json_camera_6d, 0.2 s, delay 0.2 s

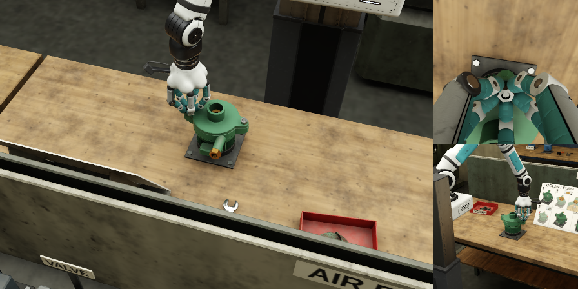R -74 -103 1339, 0 65 76, 88 -36 31, 17, tips 0 -17 147, 16 -5 147, 10 13 147, -9 13 147, -16 -5 147. Base. Camera 1090, 1 -65 -76
{"arm": {"position": [-0.074, -0.103, 1.339], "rotation": [-0.472, -0.674, 0.568, 0.882, -0.359, 0.306], "gripper": 0.017, "thumb": [0.000, -0.017, 0.147], "index": [0.016, -0.005, 0.147], "middle": [0.010, 0.013, 0.147], "ring": [-0.009, 0.013, 0.147], "little": [-0.016, -0.005, 0.147]}, "base": [0.000, 0.000, 0.000]}

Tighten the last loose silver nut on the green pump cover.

{"arm": {"position": [-0.073, -0.102, 1.340], "rotation": [0.113, -0.758, 0.643, 0.994, 0.086, -0.073], "gripper": 0.000, "thumb": [0.000, -0.010, 0.144], "index": [0.008, -0.002, 0.143], "middle": [0.005, 0.007, 0.143], "ring": [-0.005, 0.007, 0.143], "little": [-0.008, -0.004, 0.143]}, "base": [0.000, 0.000, 0.000]}
